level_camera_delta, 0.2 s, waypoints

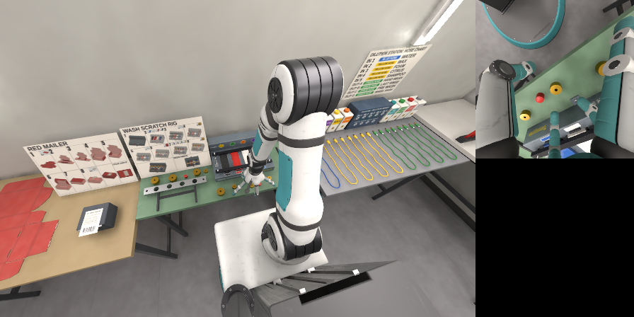R 81 793 392, 0 100 2, -23 -2 97, 92, tips 0 -60 147, 113 -37 129, 30 41 147, -30 41 147, -113 -36 129. Base. Head -14 54. Camera 837, 0 81 58, 100 0 0

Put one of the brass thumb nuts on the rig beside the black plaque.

R500510504499500500468t500515500i500500500m489484500r511485500l500500500 B500500500
